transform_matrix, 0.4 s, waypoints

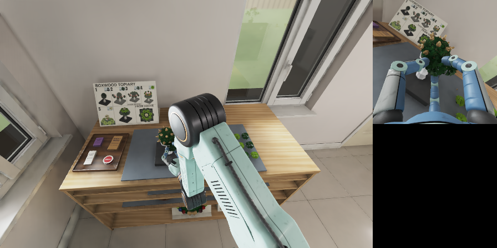R 512 88 947, 100 5 -4, 5 -100 -1, 32, tips 0 -21 145, 21 12 146, -24 13 146. Base. Head -20 42. Camera 52 181 1526, 70 -25 -67, -34 -94 0
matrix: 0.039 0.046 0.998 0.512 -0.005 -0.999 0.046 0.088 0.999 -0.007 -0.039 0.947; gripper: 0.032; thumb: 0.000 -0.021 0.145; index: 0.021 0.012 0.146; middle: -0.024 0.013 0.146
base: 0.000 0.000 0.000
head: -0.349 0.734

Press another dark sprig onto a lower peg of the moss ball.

matrix: 0.039 0.046 0.998 0.515 -0.005 -0.999 0.046 0.088 0.999 -0.007 -0.039 0.947; gripper: 0.017; thumb: 0.000 -0.003 0.136; index: -0.014 0.000 0.124; middle: 0.012 -0.002 0.124
head: -0.346 0.735
